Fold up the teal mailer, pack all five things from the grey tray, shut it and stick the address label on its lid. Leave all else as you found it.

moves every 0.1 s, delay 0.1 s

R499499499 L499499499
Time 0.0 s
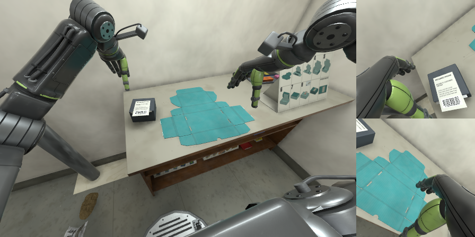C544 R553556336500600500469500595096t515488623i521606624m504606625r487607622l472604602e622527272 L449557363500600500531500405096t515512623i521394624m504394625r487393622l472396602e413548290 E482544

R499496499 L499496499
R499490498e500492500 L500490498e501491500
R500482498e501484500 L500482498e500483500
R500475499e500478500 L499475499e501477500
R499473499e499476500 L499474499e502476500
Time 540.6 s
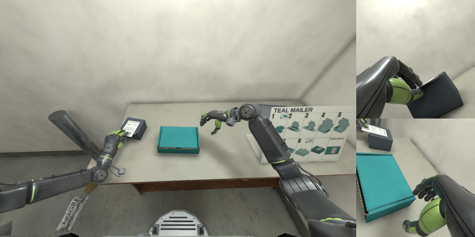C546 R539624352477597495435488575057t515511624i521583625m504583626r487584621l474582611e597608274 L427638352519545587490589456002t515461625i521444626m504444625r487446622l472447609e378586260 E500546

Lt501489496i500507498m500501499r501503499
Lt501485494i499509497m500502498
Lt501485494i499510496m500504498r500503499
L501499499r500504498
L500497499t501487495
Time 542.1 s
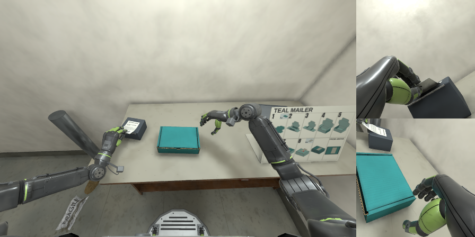C546 R540624352477597495435488575057t515511624i521583625m504583626r487584621l474582611e597608274 L427633353519546587490589455000t515457624i521446625m504445624r487450620l472449609e376583259 E500546

L501495500
hold
hold
L500499498
hold
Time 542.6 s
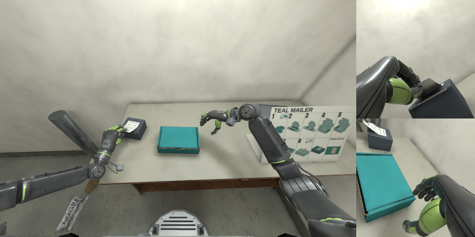C546 R539624352477597495435488575057t515511624i521583625m504583626r487584621l474582611e597608274 L427631353519546587490589455000t515456624i521446625m504445625r487450620l472449609e376583258 E500546

hold
L500493501501500500500t502489496m500504498e500496503
L500487502
L501481504502500499500
L502479504503500499500
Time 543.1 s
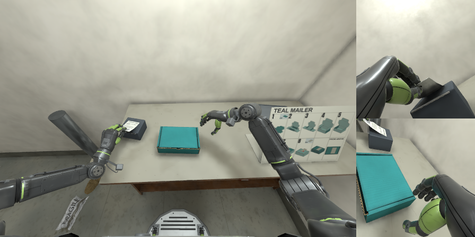C546 R540624352477597495435488575057t515511624i521583625m504583626r487584621l474582611e597608274 L426629354519545587490589456000t515457624i521446625m504445624r487450620l472449609e375581259 E500546

L502477503504500500500
L503477501504500500500
L505478501504500499500
L506479501504500499500
L505483501503500499500
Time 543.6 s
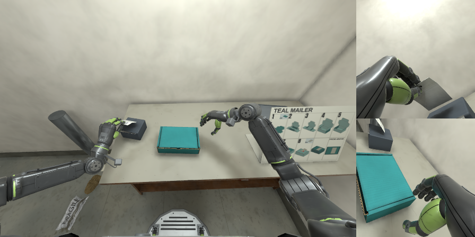C546 R539624352477597495435488575057t515511624i521583625m504583626r487584621l474582611e597608274 L428617355519539590492592462000t515457624i521446625m504445624r487450620l472449609e374578258 E500546

L504489500502500499500
L502494500
L501497499501500500500
hold
hold
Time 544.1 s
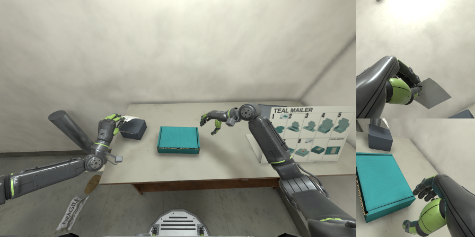C546 R539624352477597495435488575057t515511624i521583625m504583626r487584621l474582611e597608274 L429612356519536591493593465000t515457624i521446625m504445624r487450620l472449609e374578258 E500546

R499499500500501499500t500506500i500494500m500494500r500494500l499503498 L509499497500499500500
R497498501499501498500t500512500i500488500m500488500r500488500l499497498 L519499495
R496498502499501497500t500512500i500488500m500487500r500488500 L528499495500498500500
R496500503499502496500t500511500i500488500m500487500r500488500l499497498 L533500495e510513514
R495500503499502496500t500510500m500494500r500489500l499492499 L536500494500498500500
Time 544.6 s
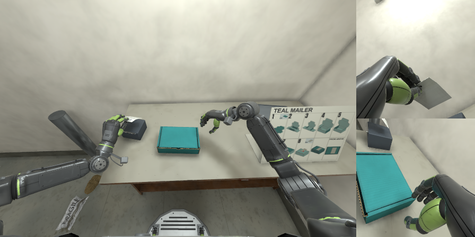C546 R538624353479598494435491576036t515521624i521572625m504572626r487573621l474579610e596608276 L436612355518536592493593465000t515457624i521446625m504445624r487450620l472449609e375581260 E500546

R494500503499502495500t500505500i500494500m500494500r500495500l499489500 L536498493500497500500
R495500502499502495500t500504500i500496500m500496500r500496500l500488500 L537497493500497500500
R494500502499502496500t500502499i500498499m500498499 L537498494500498501500t501490497
R494500503499502496500t501511497i500494498m500496498 L537501493500498500500
R494499504499502495500t500503499i500498499m500498499 L536503493500498500500e523521516
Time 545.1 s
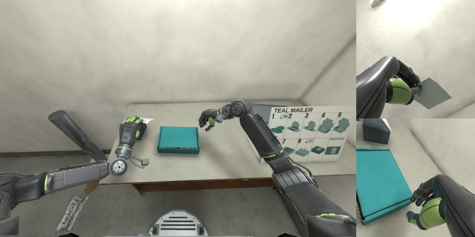C546 R535624354487599493438498578018t515530624i521563625m504563626r487563621l472566609e593606280 L455612352513536592495593464000t515457624i521446625m504445624r487450620l472449609e383590267 E500546

R494500504499502496500t500508498i500495499m500497499 L535503493500497500500
R493501503499501496500t501512496i500493498m500496499 L534503493501497500500
R494500503499502496500 L534504492500498500500
R495500503499502495500t499491503i500506502m500503501 L534504492500498500500
R494500503499502495500 L534504492500498500500e531518511
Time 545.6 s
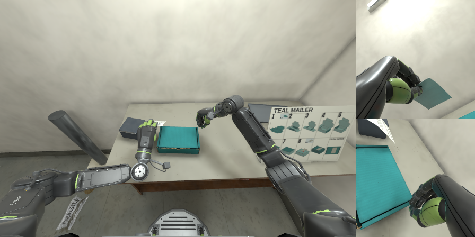C546 R532625357495599491441505580000t516544620i521555623m504558624r487563621l473565609e589605285 L474614348509536593497593464000t515457624i521446625m504445624r487450620l472449609e397602274 E500546

R494500502499502496500i500506502 L534505493500498500500
R494500503499502496500 L535504494500497500500
R494500503499501495500 L535505494
R493499502499501495500 L534507495500498500500e535513505
R493499502499502496500 L531510495
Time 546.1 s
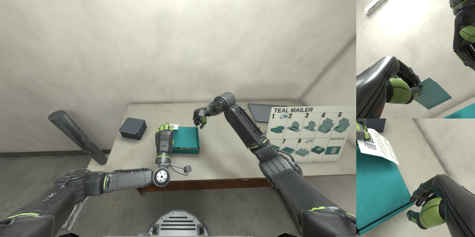C546 R529626359503599488444512582015t515532624i521562625m504562625r487563621l473565609e584603289 L492617345505536593498593464000t515457624i521446625m504445624r487450620l472449609e415612278 E500546

R494500502499502497500 L524510496
R497499502500501498500 L516508497
R498499500 L508503498
R499499499
R499499499
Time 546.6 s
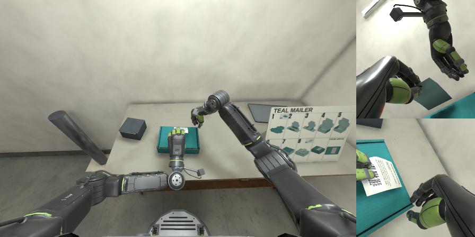C546 R527626360508599487447515583015t515532624i521562625m504562625r487563621l473565609e581602292 L504622344503536593499593464000t515457624i521446625m504445624r487450620l472449609e426617278 E500546

hold
hold
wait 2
R499498499 L499499499
hold
hold
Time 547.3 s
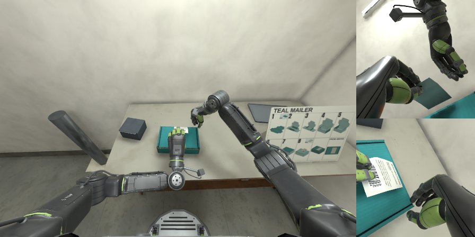C546 R527626360508599487446515583015t515532624i521562625m504562625r487563621l473565609e581602292 L504622344504536593499593464000t515457624i521446625m504445624r487450620l472449609e426617279 E500546

hold
L500505500
L500509500
L500509500
L499507500
L499507497499500500500
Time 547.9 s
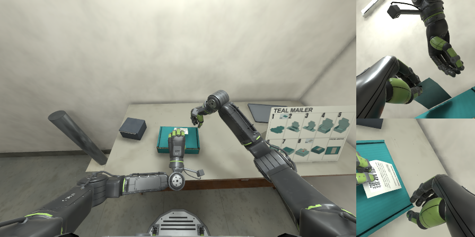C546 R527626360508599487446515583015t515532624i521562625m504562625r487563621l473565609e580602292 L504625344504536593499593464000t515457624i521446625m504445624r487450620l472449609e427617278 E500546

L500506494497500500500e500500500
L500507493496500500500
L499508494495500500500
L498509494494500501500
L498509494493500501500
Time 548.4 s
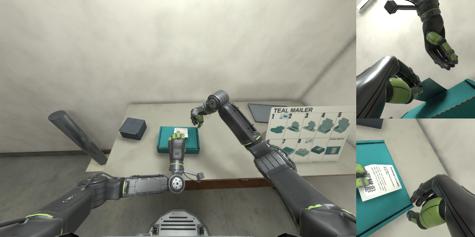C546 R527626360508599487446515583015t515532624i521562625m504562625r487563621l473565609e580602292 L504630342504541591498591459000t515457624i521446625m504445624r487450620l472449609e427618277 E500546

L499509496493500500500
L500507497494500500500
L500505498496500500500
L499504498497500500500
L499502498498500500500
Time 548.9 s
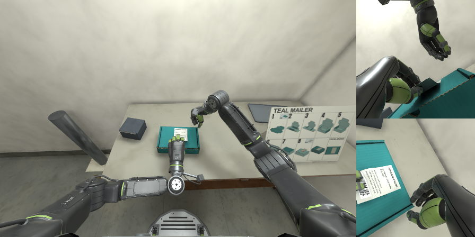C546 R527626360508599487446515583015t515532624i521562625m504562625r487563621l473565609e581602292 L503635340503551586498586449000t515457624i521446625m504445624r487450620l472449609e426619275 E500546

hold
hold
hold
R493501498
R486503497
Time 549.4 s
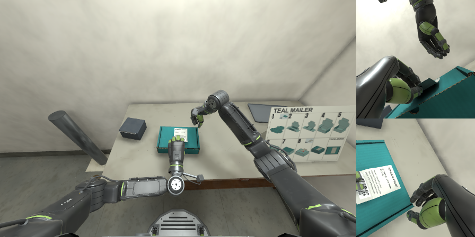C546 R527626360508599487446515583015t515532624i521562625m504562625r487563621l473565609e580602292 L503636340503553585498585447000t515457624i521446625m504445624r487450621l472449609e426619275 E500546

R480505496
R476505496
R474506496
R473507496
R475510497
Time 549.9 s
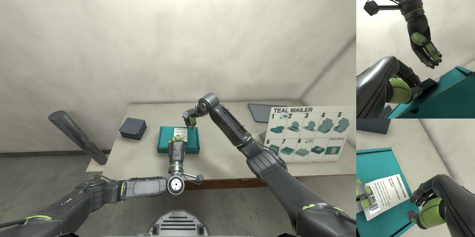C546 R516629359508599487446515583015t515532624i521562625m504562625r487563621l473565609e574603293 L503636340503553585498585447000t515457624i521446625m504445624r487450621l472449609e426619275 E500546

R477513497
R483511498
R490507499
R496502500
hold
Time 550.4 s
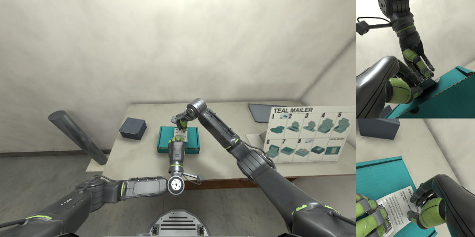C546 R506635358508599487447515583015t515532624i521562625m504562625r487563621l473565609e567605293 L503636340503553585498585447000t515457624i521446625m504445624r487450621l472449609e426619275 E500546

hold
R500499499
hold
R500501498
R500503498
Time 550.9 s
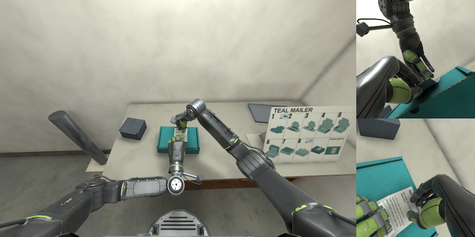C546 R506635358508599487446515583015t515532624i521562625m504562625r487563621l473565609e567605293 L503636340503553585498585447000t515457624i521446625m504445624r487450621l472449609e426619275 E500546

R500504499
R501505500 Li499509497m501505498r501502499
R500504499
R500504499
R500505499
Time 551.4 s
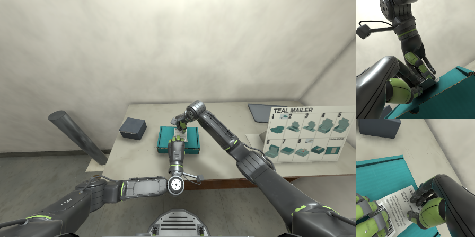C546 R506637359508599487446515583015t515532624i521561625m504562625r487563621l473565609e567606293 L503636340503553585498585447000t515457624i520446626m505446624r488451620l472449609e426619275 E500546

R500506498
R501498499i500503501m500501501
R501497498
Lm500503498
hold
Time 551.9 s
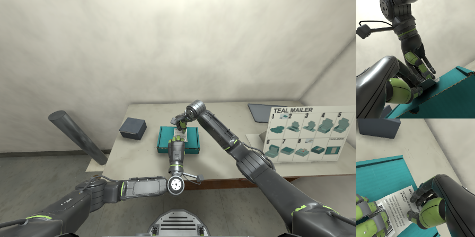C546 R506637359508599487446515583016t515532624i521562626m504563626r487563621l473565609e567606293 L503636340503553585498585447000t515457624i520447626m505446624r488451620l472449609e426619275 E500546

hold
Ri500499500
Lt501494498i500505498m500502499r500501500
R500502499 Lt500499500i500501500m500501500r500501500
R500503499 L500498499t500502500i500498500m500498500r500498500l500498500
R500503498i500501500 L499497497t500504500i500496500m500496500r500495500l500496500
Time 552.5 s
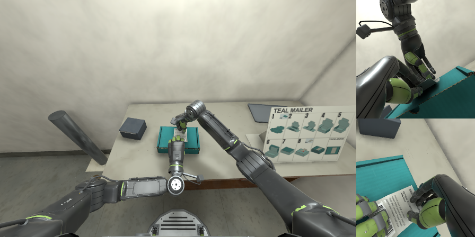C546 R506637359508599487446515583015t515531625i521561625m504562625r487563621l473565609e567606293 L503636340503553585498585447000t515458625i520446626m504446624r488451620l472449609e426619275 E500546

L499496494t500510500i500491500m500491500r500492500l500492500
L500496490t499511500i500493500m500494501r500490501l500490500
Ri500503501 L500496485t499510499r500492501
R501502499i500505501 L500496481t499506499l500494500
Rm499503501 L499495479i501500500l500497500
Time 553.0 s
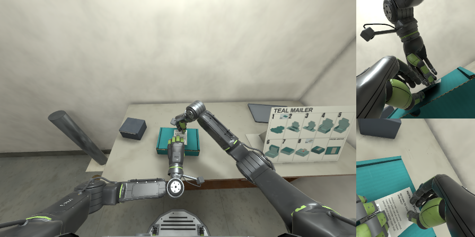C546 R506637358508599487446515583013t515531625i521559624m504560624r487563621l473565609e567606293 L503635337503553585498585447016t515469625i520438626m504438625r488440621l473438609e425620273 E500546

Ri500507502 L494493481499501500500r499499500
Rm500502501 L489490483498502500500
Ri501507502 L483486484497503500500t500499500e476492498
Ri501508502m500499500 L479485485497504500500
L477485487498504500500t500498500
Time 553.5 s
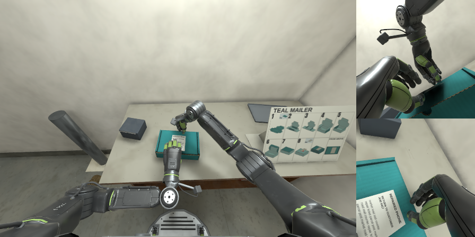C546 R506637359508599487446515583015t515531625i521559624m504563626r487563621l473565609e566606293 L498631328506555583496583445019t515472624i521438626m504438625r487438621l473435609e418619270 E500546

Ri500509503 L476486489498503500500t500498500
Ri500510503 L474487490498503501500t500498500
L474487490498504501500t500498500
Ri501511503 L474486491498504500500
Ri501512503 L476487492498503500500t500498501
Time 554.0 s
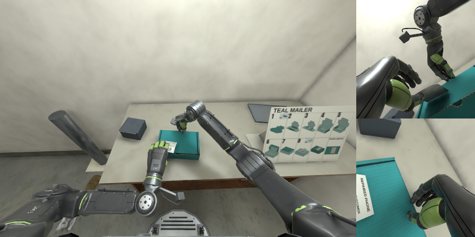C546 R506637359508599487446515583014t515531625i521559625m504562626r487563621l473565609e567606293 L485624322511559580491581442016t515469624i521438626m504438625r487438621l473435609e401611267 E500546

L481489494498502500500
Ri501513503 L488493496499502500500e485486498
Ri501513503 L495497498
Ri501514503
L501499499t500501500
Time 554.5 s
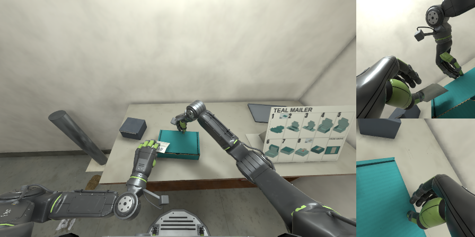C546 R506637359508599487446515583014t515531625i521559625m504562626r487563621l473565609e567606294 L477619319514561578489579440015t515468625i521438626m504438625r487438621l473435609e390603264 E500546

Ri500515503
Ri500515502 Lt500501499
Ri500516502
hold
hold
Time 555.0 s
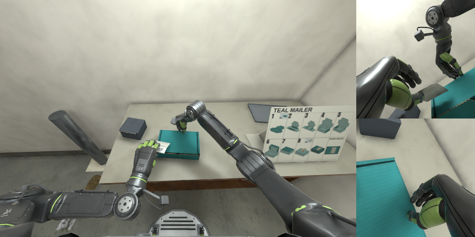C546 R506637359508599487446515583015t515531625i521562625m504562626r487563621l473565609e567606294 L477619319514561578489579440015t515468624i521438626m504438625r487438621l473435609e390603264 E500546

hold
Ri501513503
R501500499 L502499501
R501494499 L507499505500499500500t501500501
R504488499i501508501 L512498509500498500500
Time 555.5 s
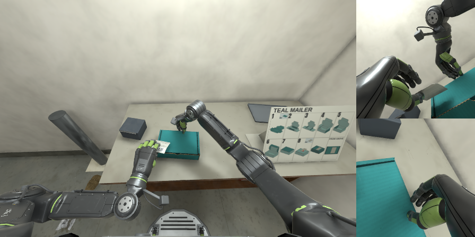C546 R506636359508599487446515583017t515531625i521566626m504562626r487563621l473565609e567606294 L477619319514561578489579440016t515469624i521438626m504438625r487438621l473435609e391603264 E500546

R510479496500501500500i500492499 L517496511501497500500
R516477492501502500500i499488498 L520496511501496500500
R520479490 L522496510501497500500
R519483490501501500500 L521498511501497500500
R515487493500502500500 L520500513501497500500t499500500
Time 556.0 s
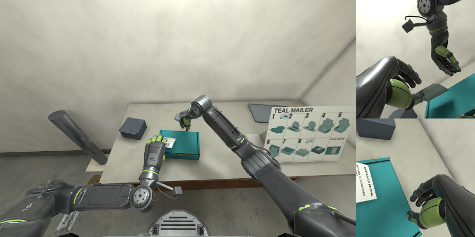C546 R512628356508599488448514584016t515531625i521564626m504562626r487563621l473565609e572604293 L486618325510560579492580440016t516469625i521438626m504438625r487438621l473435609e402610270 E500546

R509492496 L520502514501498500500
R504496498 L519502513501499500500t499500499
L519502512501499500500e521503512
L519502512501498500500
L517502511
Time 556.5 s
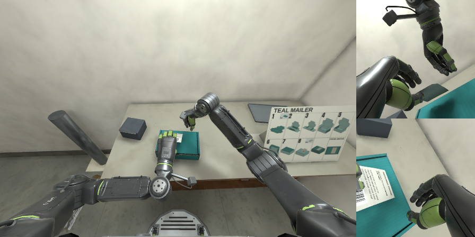C546 R516624354508599488449514585016t515531625i521563626m504562626r487563621l473565609e575604292 L496619332507559580495581441015t515468624i521438626m504438625r487438621l473435609e414614275 E500546

L513501508
L509500504
L504500501
hold
Lt500500501
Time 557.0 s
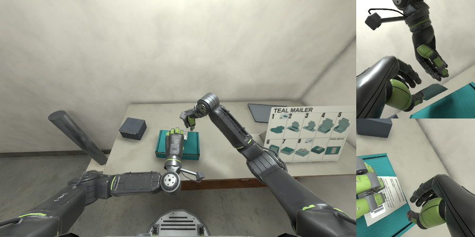C546 R516624354508599488449515585016t515531625i521563626m504562626r487563621l473565609e575604292 L502621337506559581495581441016t515469624i521438626m504438625r487438621l473435609e421615278 E500546

L499499499500499500500
hold
hold
hold
hold
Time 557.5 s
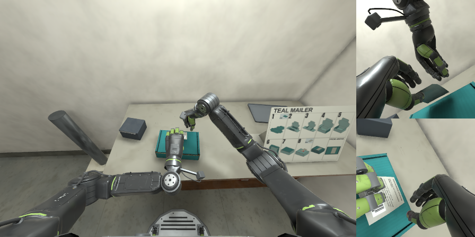C546 R516624354508599488449515585016t515531625i521563626m504562626r487563621l473565609e575604292 L502621337505559581496581441016t515469625i521438626m504438625r487438621l473435609e421615278 E500546

hold
Lt501500499
hold
L500502499
L500506498
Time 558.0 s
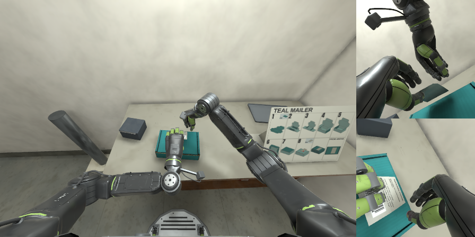C546 R516624354508599488449515585016t515531625i521563626m504562626r487563621l473565609e575604292 L502621337505559581496581441015t515468624i521438626m504438625r487438621l473435609e421615278 E500546

L500509498
L500509498
L500508496
L500508495
L500509494501500500500t499499501
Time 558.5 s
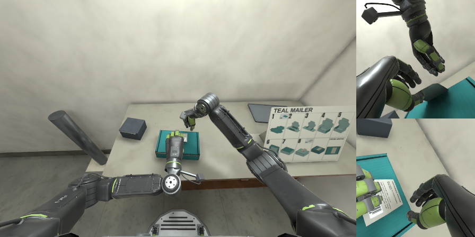C546 R516624354508599488449515585016t515531625i521563626m504562626r487563621l473565609e575604292 L502625336506559581496581441016t516469624i521438626m504438625r487438621l473435609e421617276 E500546

L500510494502500500500
L500509495
L500508496
L501508496
L500508497t500501500
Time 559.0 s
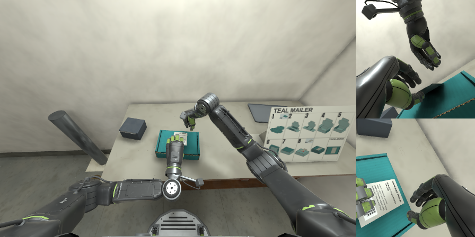C546 R516624354508599488449515585016t515531625i521563626m504562626r487563621l473565609e575604292 L502630334505557582496582443015t515468625i521438626m504438625r487438621l473435609e422618274 E500546

L500507498e500499501
L499505498t500501499
L499502499
hold
hold
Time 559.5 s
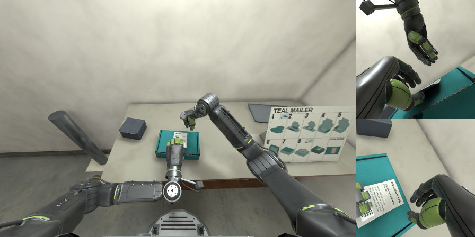C546 R516624354508599488449515585016t515531625i521563626m504562626r487563621l473565609e575604292 L502634333505557582496582443016t515469624i521438626m504438625r487438621l473435609e422619273 E500546

hold
R496502497 Lt501500500
R491505495
R487507493
R485508491
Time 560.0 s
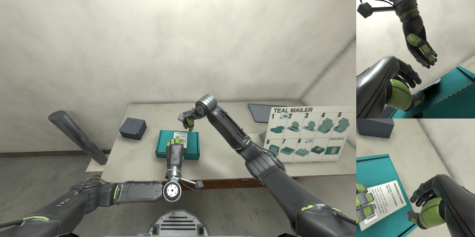C546 R514626353508599488449515585016t515531625i521563626m504562626r487563621l473565609e574605292 L502634333505557582496582443016t515469624i521438626m504438625r487438621l473435609e422619273 E500546

R484510491
R485511491 Lt500499501
R487513492
R491514493
R495512496
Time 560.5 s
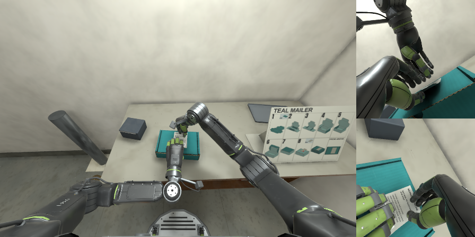C546 R506633349508599487449515585016t515531625i521563626m504562626r487563621l473565609e570608290 L502634333505557582496582443015t515468625i521438626m504438625r487438621l473435609e422619273 E500546

R498508498
R500504498 Lt499500500
hold
Lt499501499
hold
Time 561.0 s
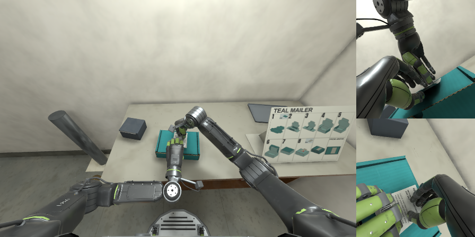C546 R505636348508599488449515585016t515531625i521563626m504562626r487563621l473565609e569610288 L502634333505557582496582443015t515468625i521438626m504438625r487438621l473435609e422619273 E500546

R500499500
R500501500
R500502499
R500503498
R500504499
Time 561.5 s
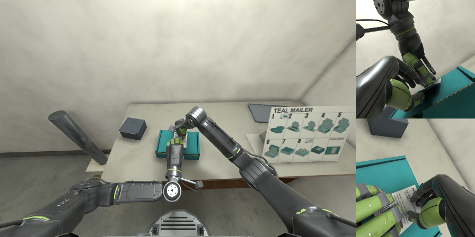C546 R505637349508599488449514585016t515531625i521562626m504562626r487563621l473565609e569610288 L502634333505557582496582443016t515469624i521438626m504438625r487438621l473435609e422619273 E500546

R501504499 Lt501500500
R501504498
R501504498
Ri501502500m501501500 Lt501499501
hold
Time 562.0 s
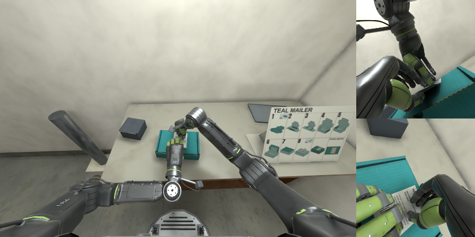C546 R505637349507599488449514585014t515531625i521561625m504561625r487563621l473565609e569610288 L502634333505557582496582443016t515469624i521438626m504438625r487438621l473435609e422619274 E500546

R501504498
Rm500502501
Ri500503501
Lt501500499
Ri500503502
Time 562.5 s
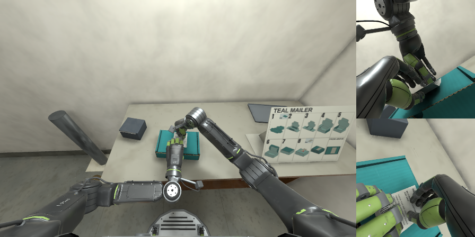C546 R505637349507599488449514585015t515531625i521561624m504561625r487563621l473565609e569610288 L502634333505557582496582443015t515468625i521438626m504438625r487438621l473435609e422619274 E500546

Ri500504502m500503501
hold
Rm499502501
Ri500505501 L500500499
L500500497
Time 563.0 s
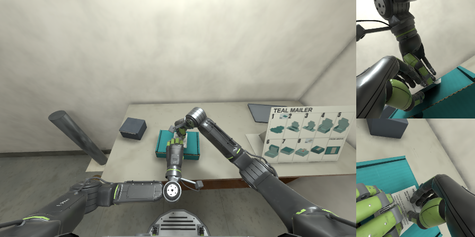C546 R505637349507599489449513585015t515531625i521561625m504562625r487563621l473565609e569610288 L502634333505557582496582443015t515468624i521438626m504438625r487438621l473435609e422619274 E500546

Rm500502501 L500500495
Ri501506502 L500500494
L500499499
Ri501507502
Lt500500501
